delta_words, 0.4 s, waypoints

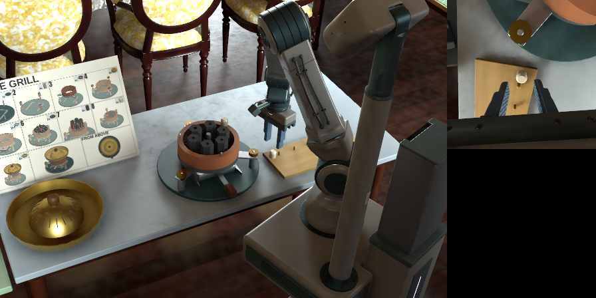R 183 1184 1493, 0 100 -1, -68 1 73, 38. Base. Camera 1259, 2 63 77, 100 -3 0

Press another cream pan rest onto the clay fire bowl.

R right 1 down 12 tipaway 0 B500500500
